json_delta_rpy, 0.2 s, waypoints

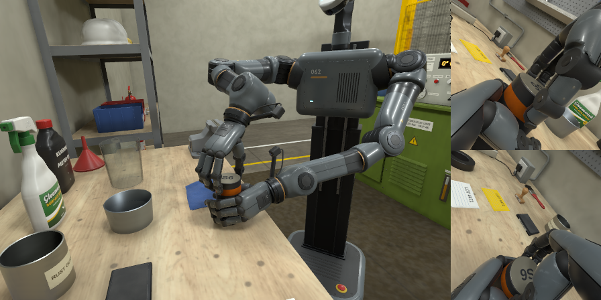R 710 -137 102, -1 -1 -100, 97 -23 0, 56, tips 17 7 123, 27 80 125, 6 79 125, -15 78 121. L 717 -171 44, 19 -95 -23, -98 -20 1, 26, tips 17 -17 124, 25 -67 123, 6 -53 124, -14 -61 120. Camera 1153 131 355, -81 -49 -32, -50 86 -4

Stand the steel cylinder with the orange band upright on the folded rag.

{"right": {"position": {"x": -1.1, "y": -0.6, "z": 0.3}, "grip": 0.41, "thumb": {"thumb_x": 0.5, "thumb_y": 15.5, "thumb_z": -1.0}, "index": {"index_x": -0.5, "index_y": -7.5, "index_z": -0.5}, "middle": {"middle_x": 0.0, "middle_y": -3.1, "middle_z": -0.2}, "ring": {"ring_x": -0.1, "ring_y": -3.0, "ring_z": 0.0}}, "left": {"position": {"x": -2.0, "y": -3.0, "z": 0.6}, "rotation": {"roll": 0.2, "pitch": 0.0, "yaw": 0.0}, "grip": 0.12, "thumb": {"thumb_x": -1.5, "thumb_y": -15.5, "thumb_z": -1.0}, "index": {"index_x": 0.5, "index_y": 5.5, "index_z": -0.5}, "middle": {"middle_x": 0.0, "middle_y": 5.2, "middle_z": -2.0}, "ring": {"ring_x": 0.0, "ring_y": 7.2, "ring_z": -2.1}}}
